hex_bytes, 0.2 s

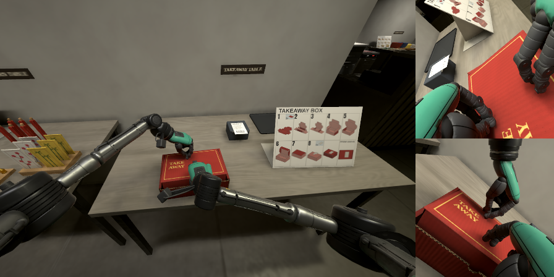R -43 473 321, -4 98 20, -21 -21 95, 88, tips 15 -5 124, 24 98 126, 7 98 125, -10 40 66, -21 39 60. L -96 477 461, 0 100 0, -94 0 -35, 0, tips 16 -54 119, 24 -51 124, 5 -43 118, -10 -40 66, -21 -39 59. Base. Head -5 35. Camera 1366, 0 63 78, 100 -1 0

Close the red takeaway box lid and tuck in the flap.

7FA7E1836822804801168800800800800800800800800800800800800800800800800800800800800800F4A800800800800800800800800800800800800800800800800800800800800
